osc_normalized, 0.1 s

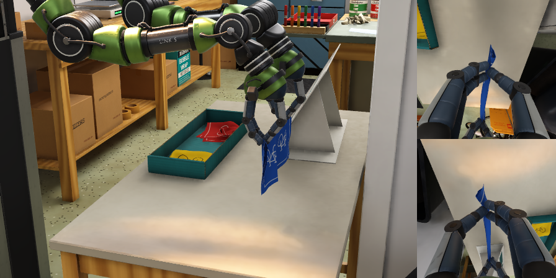R 715 -118 204, -1 0 -100, -100 1 1, 0, tips 0 -7 146, 12 5 148, -12 5 147. L 718 69 203, -1 0 -100, 100 -1 -1, 0, tips 0 9 146, 12 -4 147, -12 -3 147. Base. Camera 1002 -1277 621, -32 89 -34, 94 33 -1

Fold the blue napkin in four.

[0.000, 0.013, 0.002, -0.005, 0.000, 0.000, 0.99, 0.000, 0.000, 0.000, 0.000, 0.000, 0.000, 0.000, 0.000, 0.000, 0.000, 0.013, -0.001, -0.005, 0.000, 0.000, 1.00, 0.000, 0.000, 0.000, 0.000, 0.000, 0.000, 0.000, 0.000, 0.000, 0.000, -0.061, 0.000]
